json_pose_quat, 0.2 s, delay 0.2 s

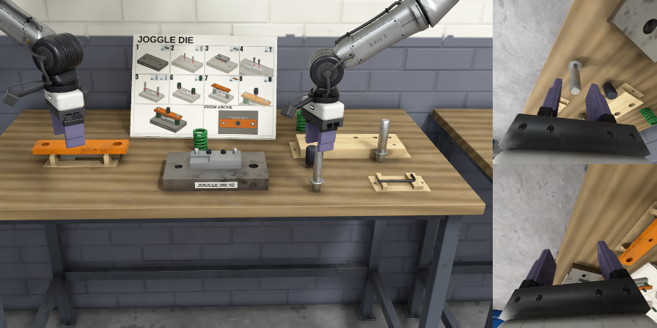R 54 -303 175, -1 -1 -100, -96 -26 1, 70. L 155 237 132, -1 0 -100, -99 -10 1, 42. Base. Camera 1181 -300 636, -85 30 -44, 32 95 2
{"right": {"position": [0.054, -0.303, 0.175], "rotation": [0.004, 0.795, -0.607, -0.001], "gripper": 0.070}, "left": {"position": [0.155, 0.237, 0.132], "rotation": [0.003, 0.743, -0.669, -0.001], "gripper": 0.042}, "base": [0.000, 0.000, 0.000]}

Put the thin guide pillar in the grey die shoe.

{"left": {"position": [0.154, 0.238, 0.123], "rotation": [0.002, 0.744, -0.668, -0.002]}}
